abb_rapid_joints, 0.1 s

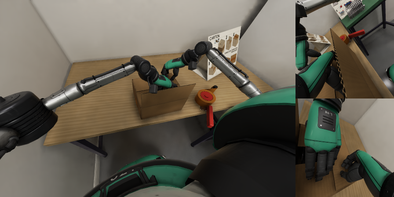R joints 12 60 0 110 79 -73 -26, 458 -318 939, 0 -1 -100, 72 69 0, 11, tips 14 34 124, 21 60 125, 4 61 125, -12 61 122, -27 63 109. L joints 76 -1 -84 80 82 -57 -21, 374 -235 922, 0 -1 -100, 12 99 -1, 96, tips 15 31 112, 21 -115 119, 4 -121 118, -12 -117 116, -28 -108 100. Torso joints 279. Base. Camera 109 -30 1326, 55 -26 -80, -39 -92 3
T_ROB_R: MoveAbsJ [11.5,59.7,-0.1,110.0,78.8,-72.6,-25.9], vmax, fine, tool0;
T_ROB_R: g_MoveTo 11.5;
T_ROB_R: Set_thumb [14.3,33.8,124.2];
T_ROB_R: Set_index [20.9,59.7,125.2];
T_ROB_R: Set_middle [4.2,60.8,125.3];
T_ROB_R: Set_ring [-12.1,61.3,121.7];
T_ROB_R: Set_little [-27.2,62.7,109.4];
T_ROB_L: MoveAbsJ [76.1,-1.2,-83.6,79.7,82.4,-57.1,-20.9], vmax, fine, tool0;
T_ROB_L: g_MoveTo 96.0;
T_ROB_L: Set_thumb [14.8,31.2,112.4];
T_ROB_L: Set_index [21.4,-115.2,118.8];
T_ROB_L: Set_middle [3.9,-120.8,118.2];
T_ROB_L: Set_ring [-12.4,-116.7,115.6];
T_ROB_L: Set_little [-27.8,-108.3,99.5];
Set_torso [279.2];
Set_base [0.0,0.0,0.0];

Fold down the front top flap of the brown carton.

T_ROB_R: MoveAbsJ [11.7,59.4,-0.4,109.5,78.6,-72.4,-26.3], vmax, fine, tool0;
T_ROB_R: g_MoveTo 17.8;
T_ROB_R: Set_thumb [13.3,29.9,125.2];
T_ROB_R: Set_index [20.9,63.2,126.1];
T_ROB_R: Set_middle [4.1,60.5,124.8];
T_ROB_R: Set_little [-27.1,62.7,109.4];
T_ROB_L: MoveAbsJ [75.9,-1.5,-83.8,79.0,82.5,-57.2,-21.2], vmax, fine, tool0;
T_ROB_L: Set_thumb [14.8,20.1,118.4];
T_ROB_L: Set_index [21.4,-102.7,125.3];
T_ROB_L: Set_middle [4.0,-104.7,125.3];
T_ROB_L: Set_ring [-12.4,-105.1,121.7];
T_ROB_L: Set_little [-27.8,-98.8,105.4];
Set_base [-0.1,-0.1,0.0];
